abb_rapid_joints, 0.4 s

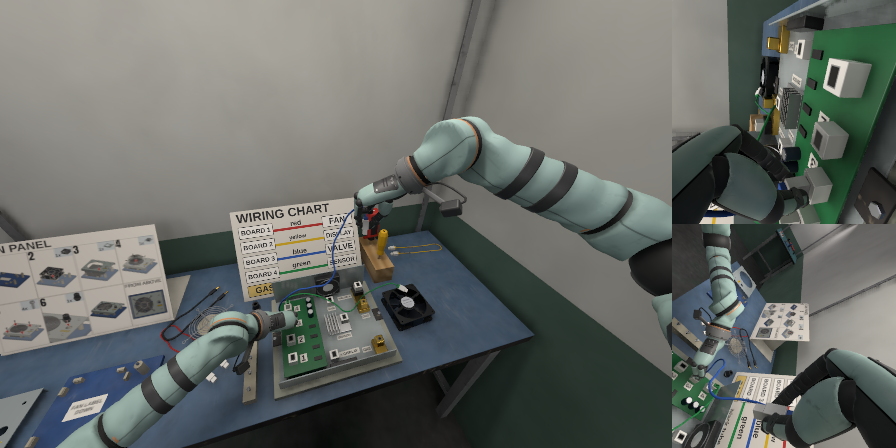R joints 87 55 -54 98 -94 73 127, 495 -43 389, 26 11 -96, -1 99 11, 0, tips 13 30 105, 13 48 106, 5 38 52. L joints 18 38 -31 110 48 -51 -28, 488 151 65, 62 10 -78, -27 96 -9, 1, tips 15 -30 104, 14 -48 105, 6 -38 52. Torso joints 296. Base. Camera 124 4 643, 82 3 -57, 3 -100 0
T_ROB_R: MoveAbsJ [87.3,54.6,-54.3,97.7,-94.1,72.8,127.0], vmax, fine, tool0;
T_ROB_R: g_MoveTo 0.4;
T_ROB_R: Set_thumb [12.5,29.8,104.6];
T_ROB_R: Set_index [13.3,47.7,105.7];
T_ROB_R: Set_middle [5.4,37.9,52.4];
T_ROB_L: MoveAbsJ [18.3,37.9,-30.7,109.9,47.9,-50.9,-28.4], vmax, fine, tool0;
T_ROB_L: g_MoveTo 0.5;
T_ROB_L: Set_thumb [15.3,-29.8,104.2];
T_ROB_L: Set_index [13.5,-47.9,105.3];
T_ROB_L: Set_middle [5.8,-37.8,52.4];
Set_torso [296.1];
Set_base [0.0,0.0,0.0];

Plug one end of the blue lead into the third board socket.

T_ROB_R: MoveAbsJ [87.3,54.5,-54.3,97.5,-94.1,72.8,126.9], vmax, fine, tool0;
T_ROB_R: g_MoveTo 0.0;
T_ROB_R: Set_thumb [16.2,56.4,91.8];
T_ROB_R: Set_index [19.5,20.4,90.9];
T_ROB_R: Set_middle [5.4,37.9,52.3];
T_ROB_L: MoveAbsJ [18.3,37.9,-30.9,109.4,47.8,-50.3,-28.7], vmax, fine, tool0;
T_ROB_L: g_MoveTo 0.0;
T_ROB_L: Set_thumb [15.7,-28.9,104.2];
T_ROB_L: Set_index [13.3,-49.2,105.3];
T_ROB_L: Set_middle [5.8,-37.8,52.2];
